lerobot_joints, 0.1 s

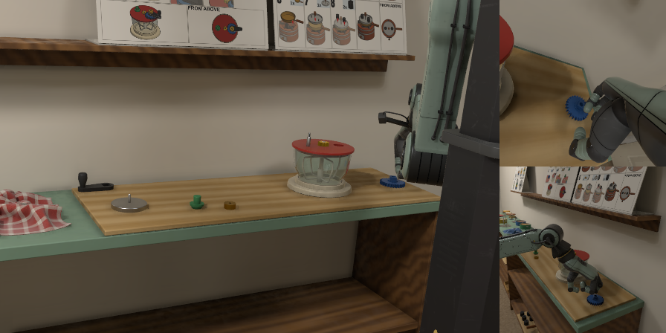R joints 38 8 101 3 -72 -5, 531 -312 868, 0 0 -100, 84 -54 0, 20, tips 22 29 129, 23 84 130, 8 52 89, -13 49 79. Torso joints 711. Camera -775 794 1303, 86 -43 -25, -43 -90 7
{"j1.pos": 37.8, "j2.pos": 7.8, "j3.pos": 100.5, "j4.pos": 3.2, "j5.pos": -71.7, "j6.pos": -5.1, "grip.pos": 17, "thumb_x.pos": 22.5, "thumb_y.pos": 28.8, "thumb_z.pos": 129.0, "index_x.pos": 22.7, "index_y.pos": 83.8, "index_z.pos": 130.5, "middle_x.pos": 8.1, "middle_y.pos": 52.2, "middle_z.pos": 89.4, "ring_x.pos": -13.4, "ring_y.pos": 48.5, "ring_z.pos": 79.5, "t1.pos": 710.6}

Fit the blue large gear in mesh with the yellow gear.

{"j1.pos": 36.8, "j2.pos": 12.6, "j3.pos": 94.5, "j4.pos": 2.6, "j5.pos": -70.5, "j6.pos": -4.2, "grip.pos": 18, "thumb_x.pos": 22.4, "thumb_y.pos": 28.5, "thumb_z.pos": 128.9, "index_x.pos": 22.7, "index_y.pos": 83.6, "index_z.pos": 130.9, "middle_x.pos": 8.1, "middle_y.pos": 52.5, "middle_z.pos": 89.0, "ring_x.pos": -13.4, "ring_y.pos": 48.7, "ring_z.pos": 79.2, "t1.pos": 710.5}
